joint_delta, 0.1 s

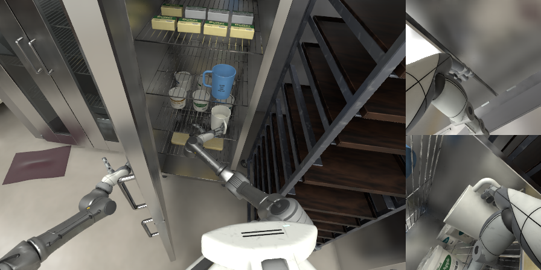R joints 36 18 -8 66 114 84 -8, 772 -485 798, 81 -59 0, -59 -81 0, 104, tips 6 -39 115, 25 142 112, 7 143 112, -11 143 109. L joints 81 60 -99 113 115 31 -117, 733 79 938, 95 -30 0, 30 95 0, 104, tips 9 10 133, 25 -112 135, 6 -113 135, -11 -113 131. Torso joints 616. Camera 105 122 1744, 49 -42 -77, -60 -80 5

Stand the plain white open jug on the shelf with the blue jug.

R498508512496501499500500t500500500i500500500m499501499r500500500 Lt500500500m500500500r500500500
